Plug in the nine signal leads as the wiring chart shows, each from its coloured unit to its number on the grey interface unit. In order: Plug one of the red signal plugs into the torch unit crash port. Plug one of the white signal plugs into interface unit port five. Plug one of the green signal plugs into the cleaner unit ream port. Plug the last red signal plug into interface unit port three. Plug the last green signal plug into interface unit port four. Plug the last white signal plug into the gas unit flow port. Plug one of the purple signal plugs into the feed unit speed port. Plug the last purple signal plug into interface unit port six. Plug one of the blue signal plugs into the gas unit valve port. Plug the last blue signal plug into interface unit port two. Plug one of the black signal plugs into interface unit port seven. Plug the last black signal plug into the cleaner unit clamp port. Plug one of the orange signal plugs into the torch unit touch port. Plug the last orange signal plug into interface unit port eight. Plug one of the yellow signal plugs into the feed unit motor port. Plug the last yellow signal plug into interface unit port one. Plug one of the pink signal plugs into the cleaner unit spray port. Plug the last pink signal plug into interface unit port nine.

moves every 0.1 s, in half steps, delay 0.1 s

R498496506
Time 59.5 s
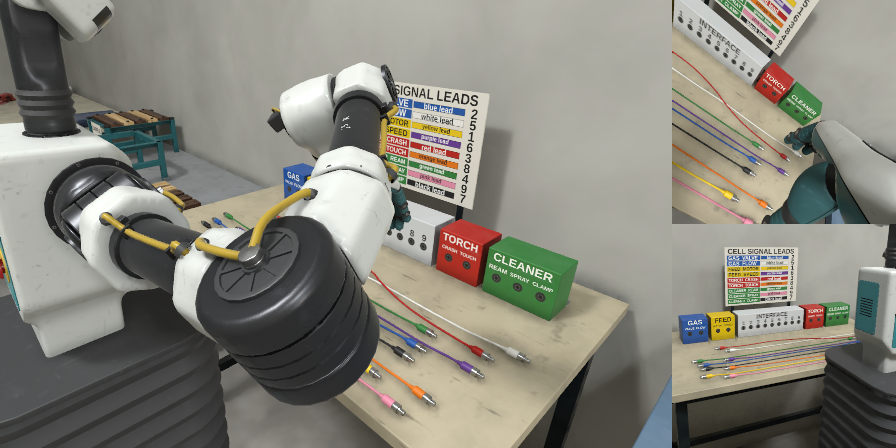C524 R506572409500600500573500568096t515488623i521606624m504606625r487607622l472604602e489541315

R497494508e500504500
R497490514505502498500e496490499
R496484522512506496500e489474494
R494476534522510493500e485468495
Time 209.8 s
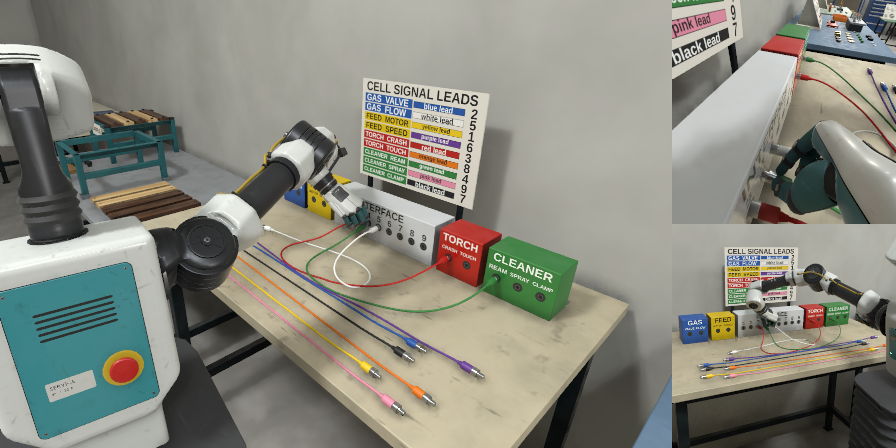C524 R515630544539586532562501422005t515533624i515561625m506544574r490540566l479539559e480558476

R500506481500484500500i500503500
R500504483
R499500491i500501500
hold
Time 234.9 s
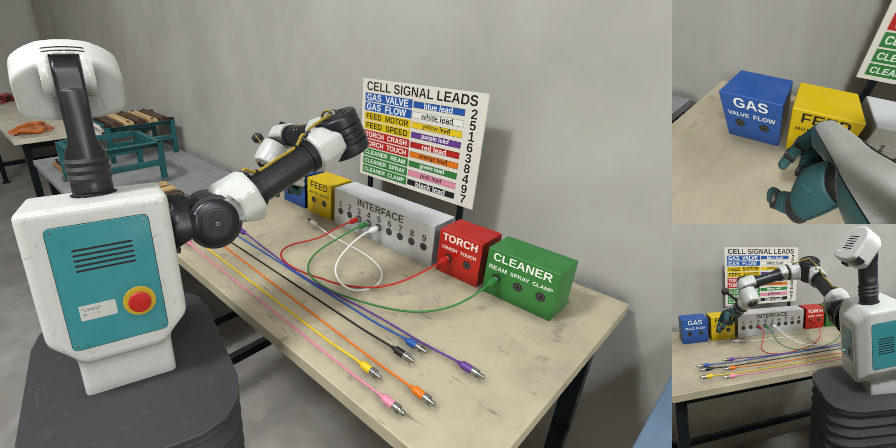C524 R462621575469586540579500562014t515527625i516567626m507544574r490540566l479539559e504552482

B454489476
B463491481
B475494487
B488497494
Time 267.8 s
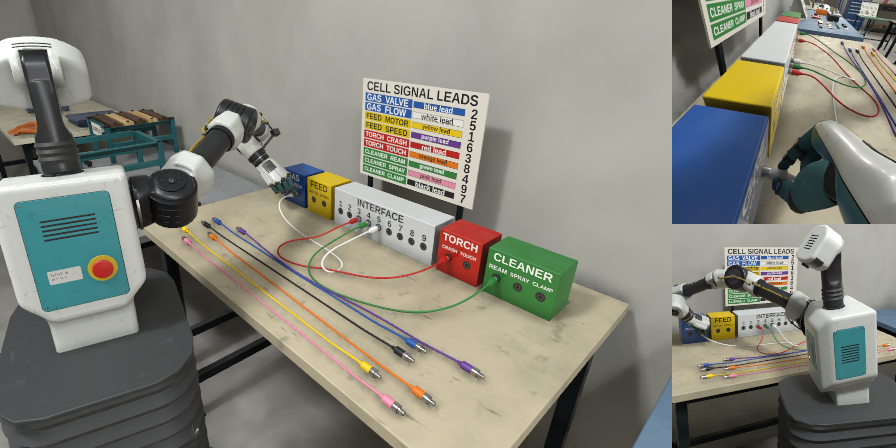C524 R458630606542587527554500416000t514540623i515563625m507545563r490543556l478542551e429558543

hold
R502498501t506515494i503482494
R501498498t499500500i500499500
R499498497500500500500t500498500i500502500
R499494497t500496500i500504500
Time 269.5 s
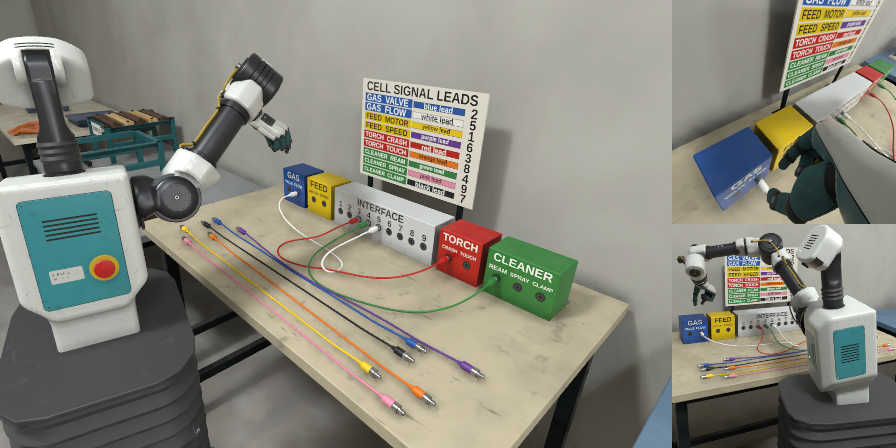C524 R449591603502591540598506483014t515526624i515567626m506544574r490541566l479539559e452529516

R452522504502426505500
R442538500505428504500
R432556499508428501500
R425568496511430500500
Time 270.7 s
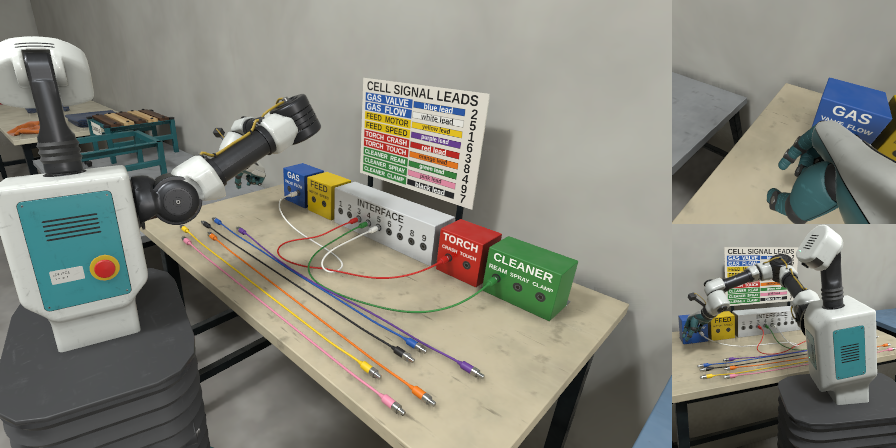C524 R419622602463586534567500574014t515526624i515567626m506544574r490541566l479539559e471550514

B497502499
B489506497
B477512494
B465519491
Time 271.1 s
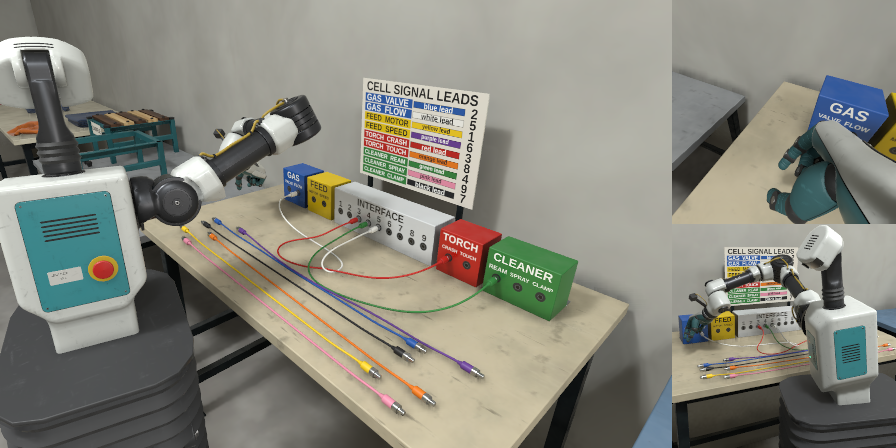C524 R421623597463587534568501573014t515526624i515567626m506544574r490541566l479539559e472550508

B455525489
B448528487
B445530486
B445531485
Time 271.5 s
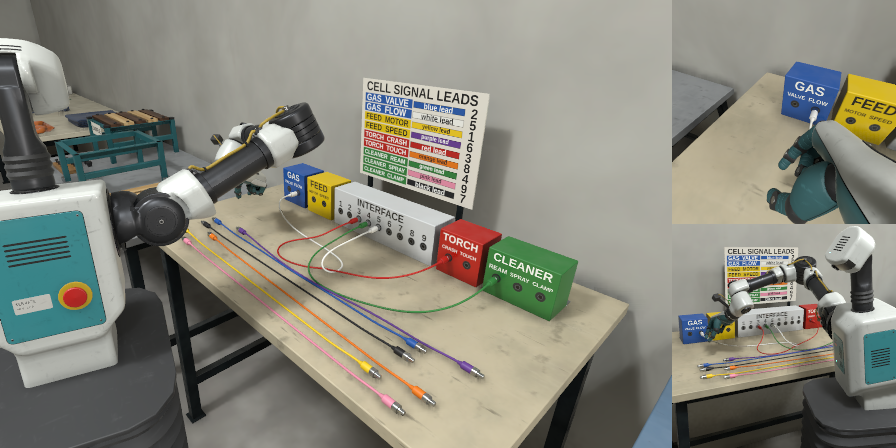C524 R426621571464586536571500571014t515526624i515567626m506544574r490541566l479539559e474550481

B447530486
B453526488
B461521490
B472515492
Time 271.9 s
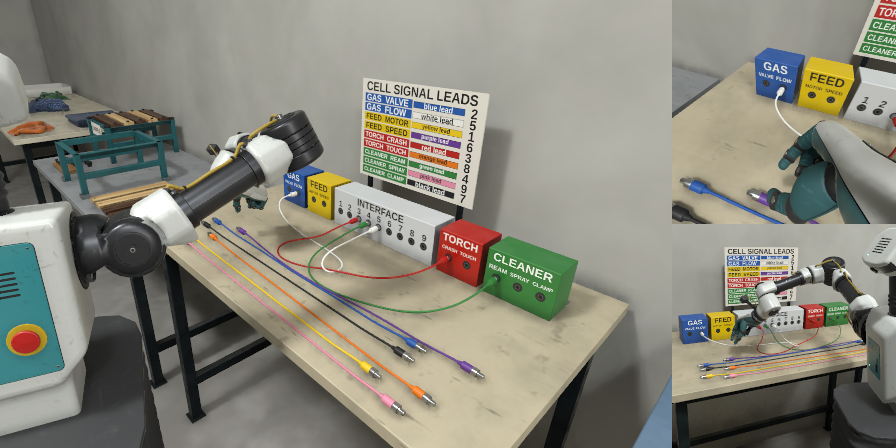C524 R430621546466586537573500568014t515526624i515567626m506544574r490541566l479539559e475550455

B484508496
hold
hold
hold
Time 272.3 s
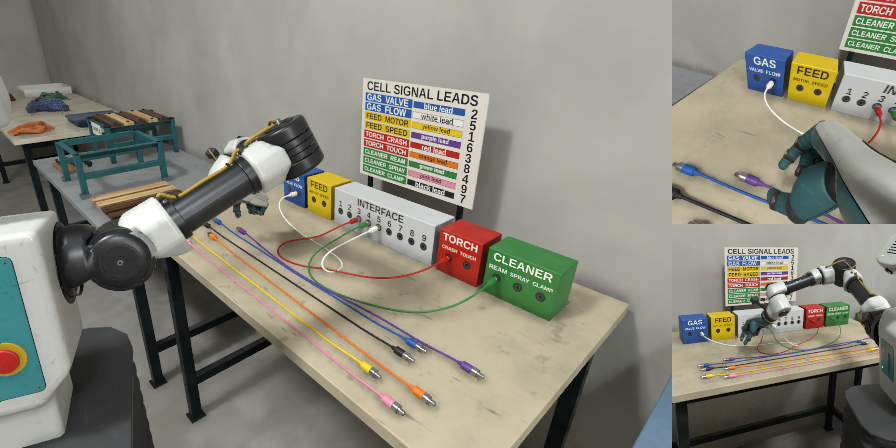C524 R432622542466586537574500568014t515526624i515567626m506544574r490541566l479539559e475550450

hold
hold
hold
hold
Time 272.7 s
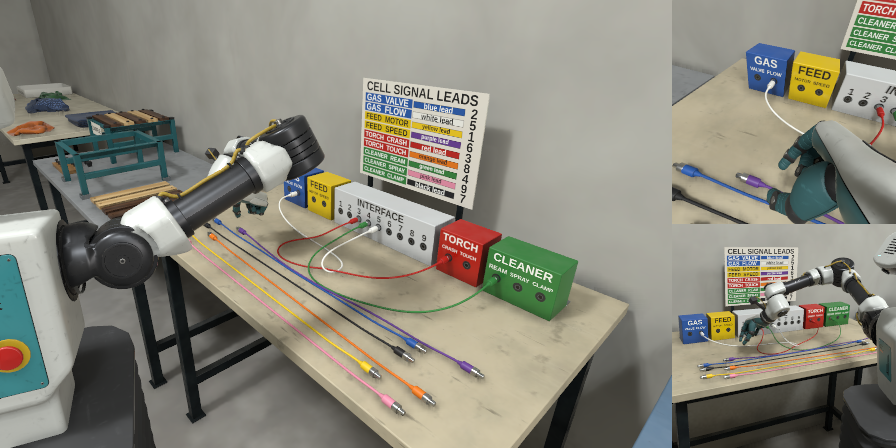C524 R431622541466586537574500568014t515526624i515567626m506544574r490541566l479539559e475550450

hold
hold
hold
R493512514t500501500i500497499
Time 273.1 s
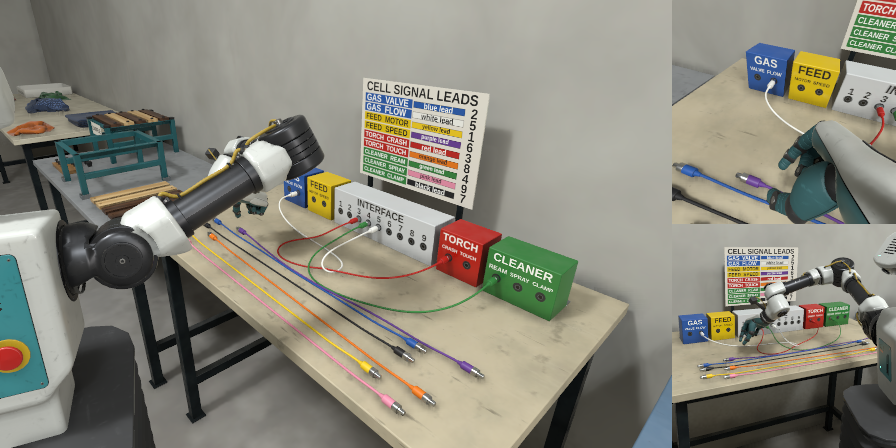C524 R431622542466586537574500568014t515526624i515567626m506544574r490541566l479539559e475550450

R486530533t500502500i500498499
R479546546
R481552546
R488550534t500501500
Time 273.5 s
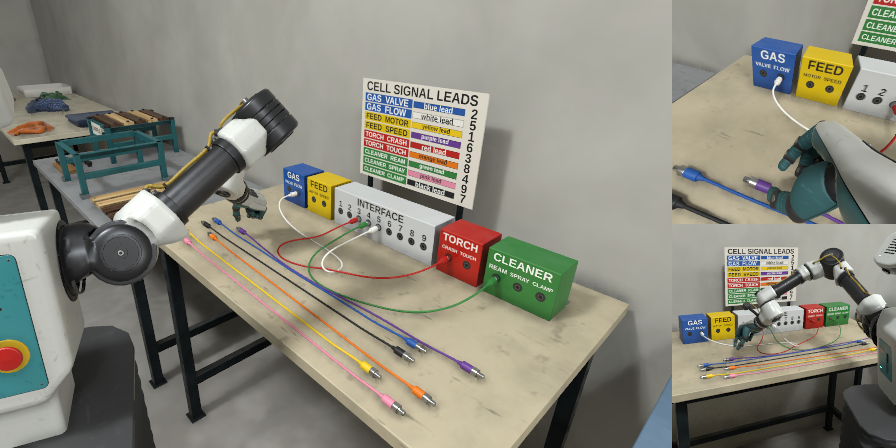C524 R428631550466587537573500568012t515528624i515565625m506544574r490541566l479539559e457540462

R495542515
R497532501
R499524496
R497518497
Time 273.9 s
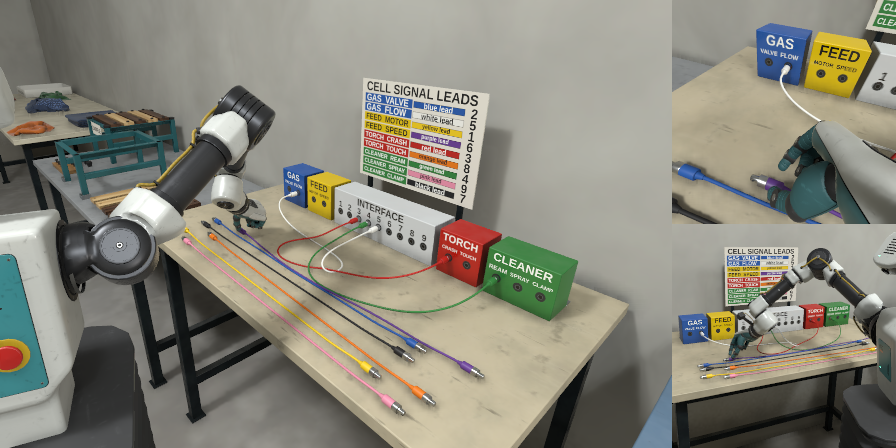C524 R427639553466586537573500568011t515529624i515565625m506544574r490541566l479539559e449541468

R497514497
R499508497
hold
hold
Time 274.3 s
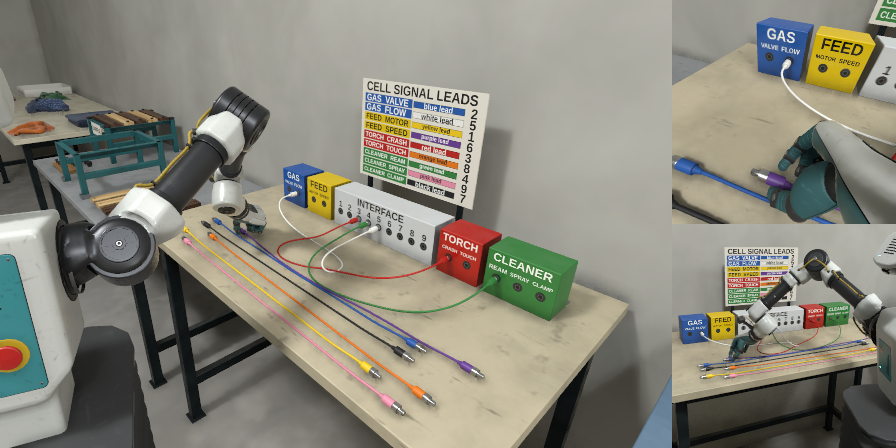C524 R427641553466586537574500568011t516529624i515565625m506544574r490541566l479539559e448541470

hold
hold
Rt499505500i500497501
hold
Rt499505500i500496500
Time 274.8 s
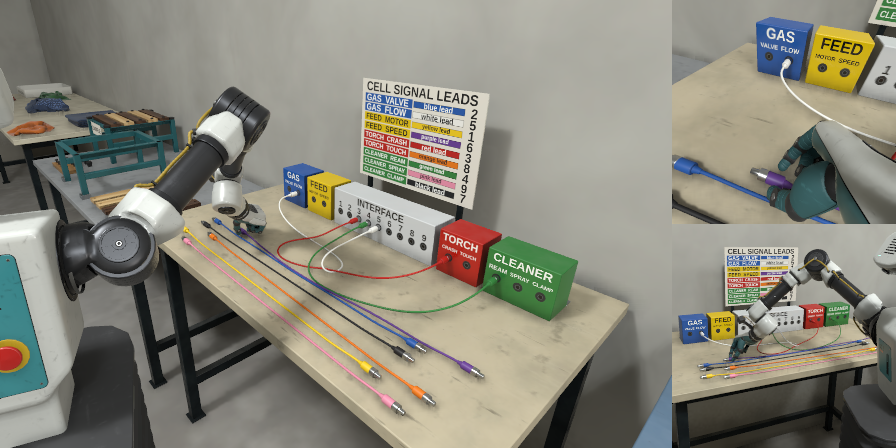C524 R427641552466586537574500568008t516531625i515563626m506544574r490541566l479539559e448541470

Rt499505500i501493500
Rt499505500i500493500
Rt499502499i500497499
Rt500511496i501490496m500500499r500500499l500500499
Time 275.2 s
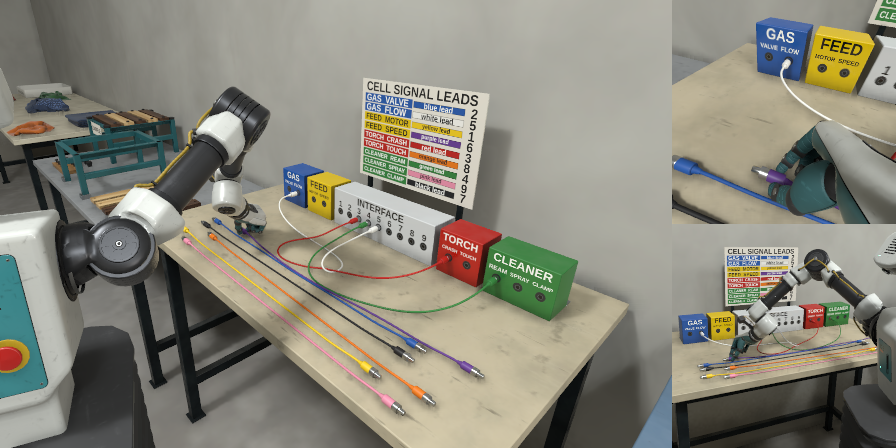C524 R427641552466586537574500568004t516533625i515560627m506544574r490541566l479539559e448541470

Rt501519492i503482491m500500497r500500497l501500497
Rt502525490i504477490
Rm500500497r500500497
R499496497t501517494i502484494m500500497r500500497l501500498
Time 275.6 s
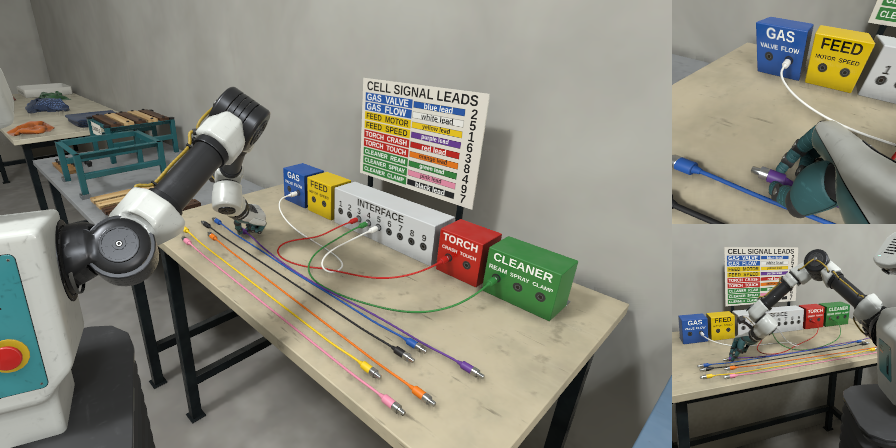C524 R427641552466586537574500568002t516535624i521558625m506544571r490541563l479539557e448541470

R499494497t501514496i497487495m500500497l500500498
Rt503516495i497484494m500500497r500500497l500500498
Rt504514496i501486495m500500497r500500497l500500498
Rt504511497i502490497m500500497l500501498
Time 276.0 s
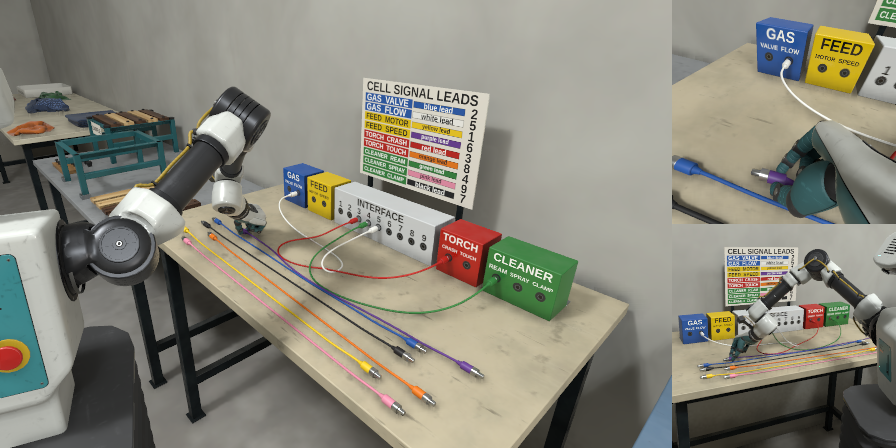C524 R427641552466587537574500568003t515534624i516559625m506544568r490540560l479539554e448541470

R499494497m500500497r500501497l500501498
Rm500500497l500501498
R499492497m500500497
Rt501511496m500501498r499501499l500501499
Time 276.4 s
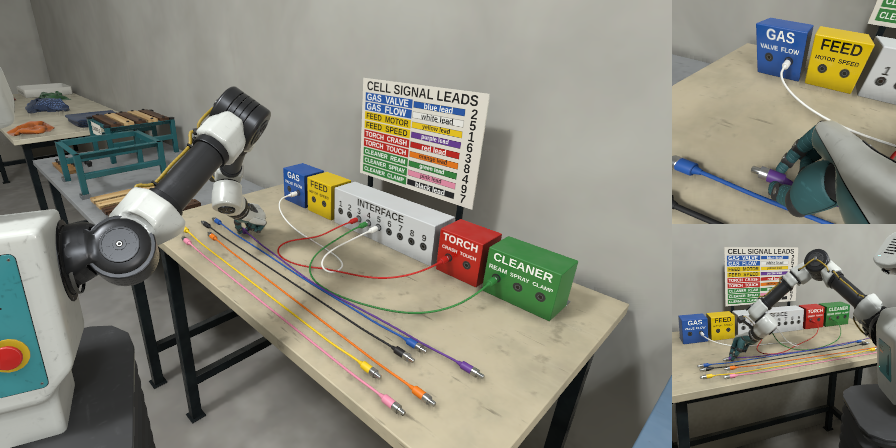C524 R427641552466586537574500568003t516534625i516559626m506544564r490541557l479541552e448541470

hold
hold
R499476497r500501499
R501454496500502500500
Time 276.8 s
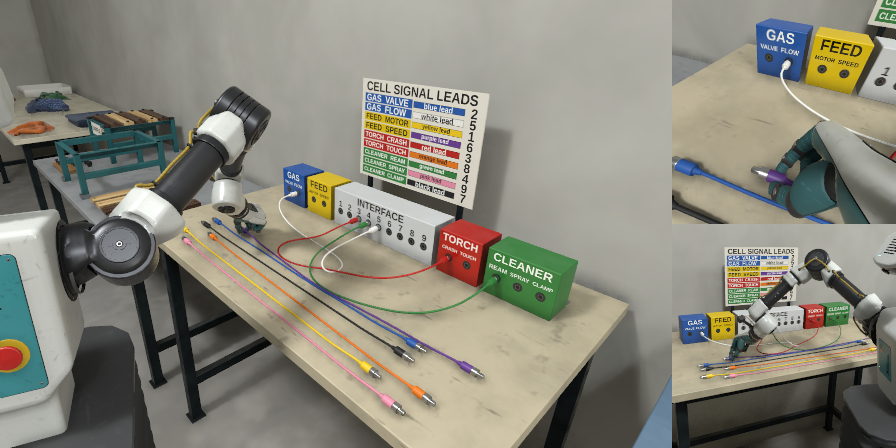C524 R427639553466587537574500568004t516534624i516559626m506545563r490542556l478541551e449541469

R509434488500508500500
R520430480500518500500
R544438467500536500500
R564454457500552500500t502514496i502487495
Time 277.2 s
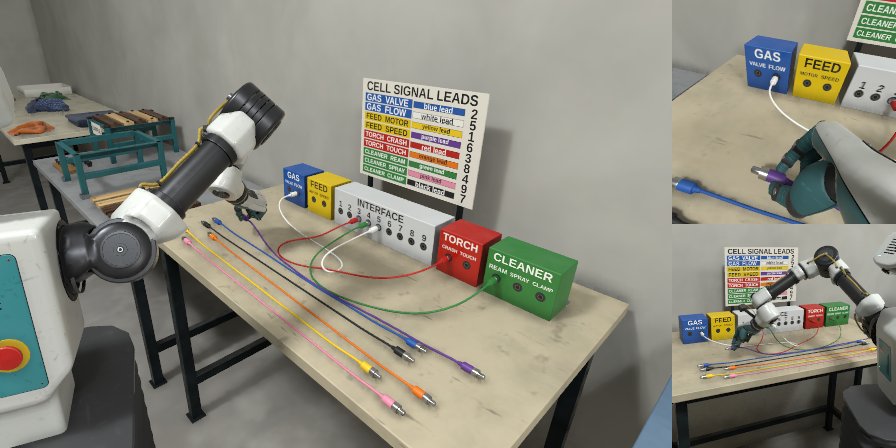C524 R432627549471586541582500557003t516534624i516559626m506545563r490543556l478541551e458538460

R564468457500554500500t502516495i502485494
R550478467500544500500t502518494i502483493
R530486481500526500500t503521492i503481492
Rt503523491i504479491
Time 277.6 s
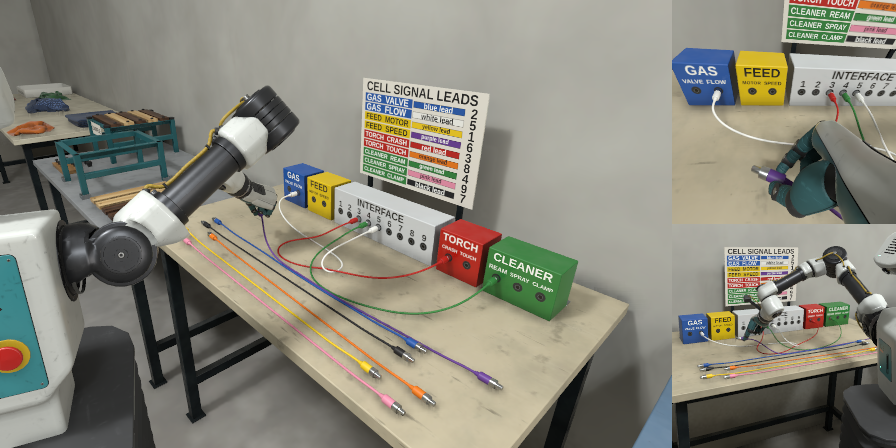C524 R443622543484586548595501531003t516534624i516559625m506545563r490543556l478541551e463539456

Rt502521492i503481492
R499496497501502498500t501513496i499487495r500501499
Rt502510497i498490496l500501500
hold
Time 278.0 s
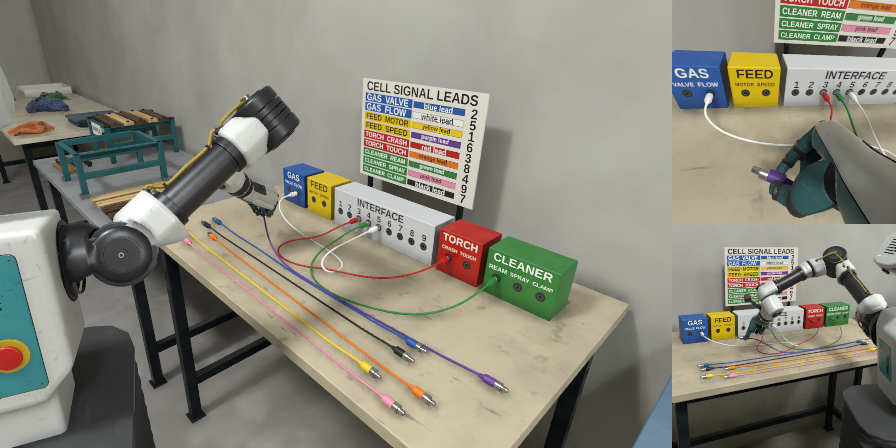C524 R444622543485586548596500529003t516534624i516559625m506545563r490543556l478542551e462539456

hold
hold
hold
B506496500
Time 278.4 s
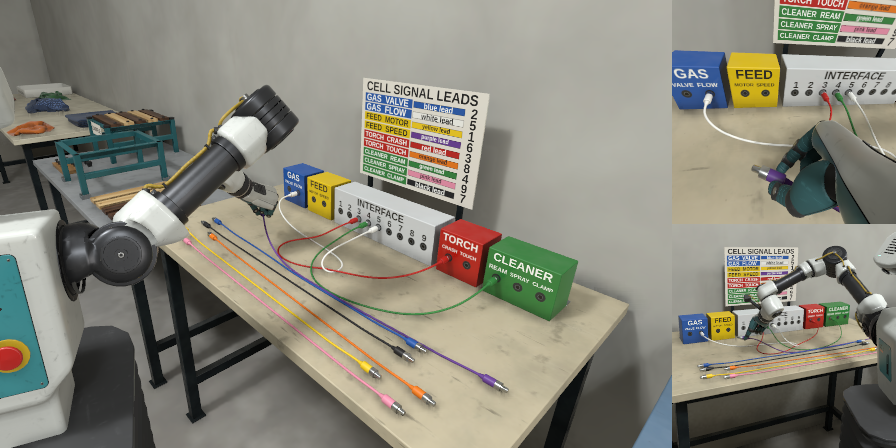C524 R444622543485586548596500529003t517534624i516559625m506545563r490543555l478542551e462539456

B516489500
B527482501
B536477501
B541473501
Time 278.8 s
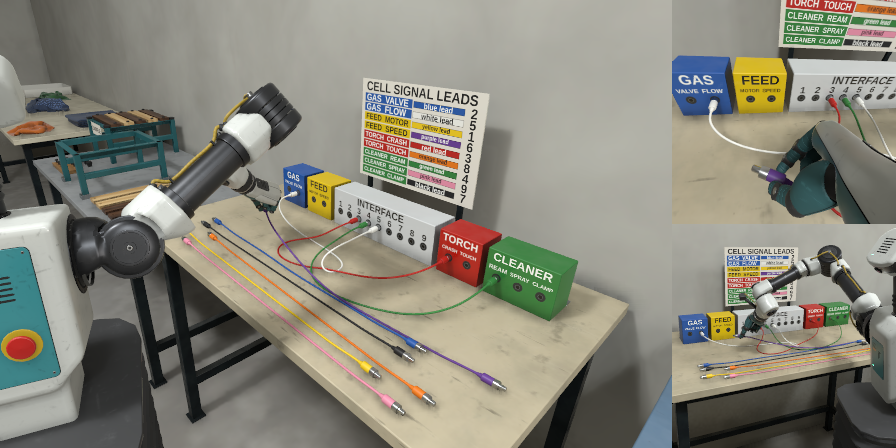C524 R446622554485586548596500529003t517534624i516559625m506545563r490543555l478542551e464539468

B541472501
B537475501
R497492490500500500500 B530480501
B520487501
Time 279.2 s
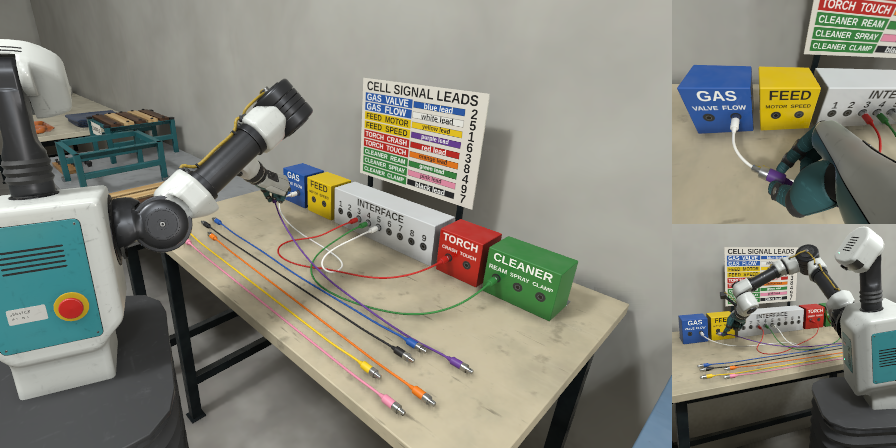C524 R449623574485587548596500529003t517534624i516559625m506545563r490543555l478542551e468539486

hold
hold
R498492493
hold
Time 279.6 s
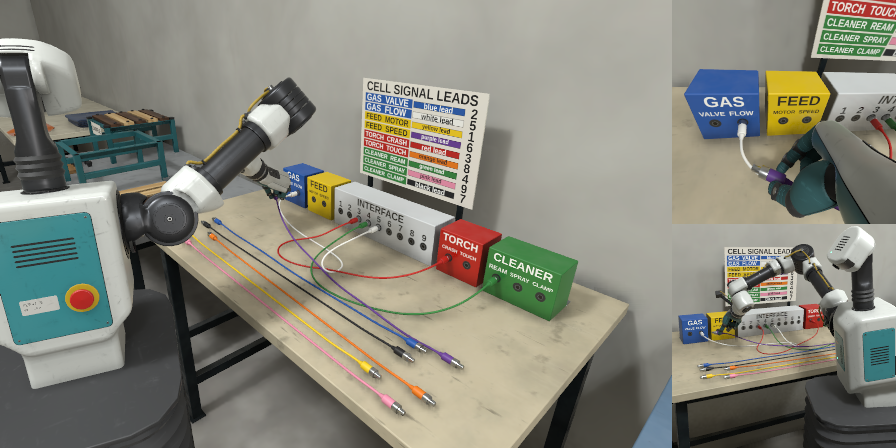C524 R449621575485586548596500530003t517534624i516559625m506545563r490543555l478542551e469539489

hold
hold
hold
hold
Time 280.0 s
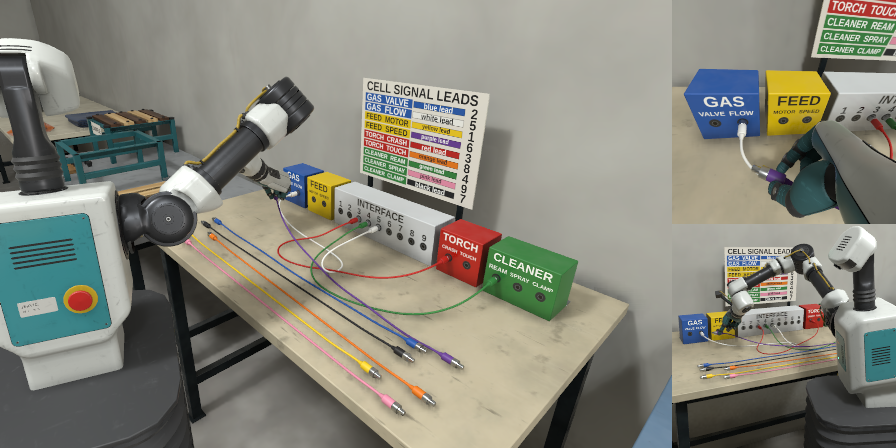C524 R449622576485587548596500530003t517534624i516559625m506545563r490543555l478542551e468539489

hold
hold
hold
R513496492500524500500
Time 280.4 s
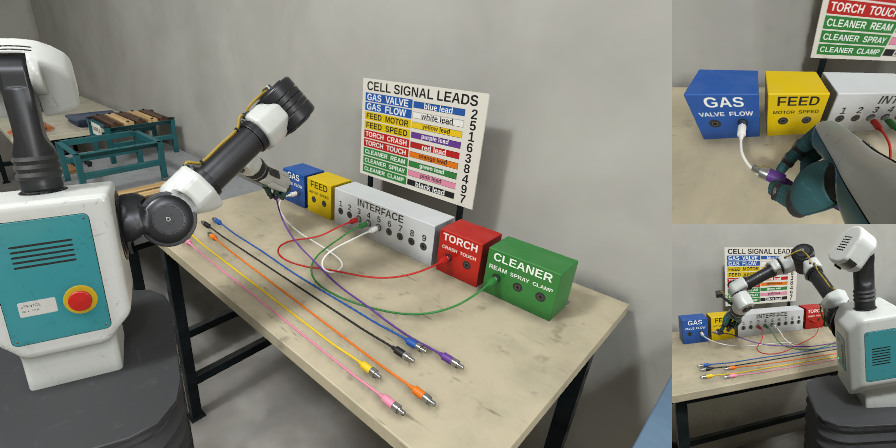C524 R449622576485587548596500530003t517534624i516559625m506545563r490543555l478542551e468539489

R528496487500548500500
R536498483500564500500
R538500484500570500500t500513496i502487496
R542500485500572500500t500516495i502485495
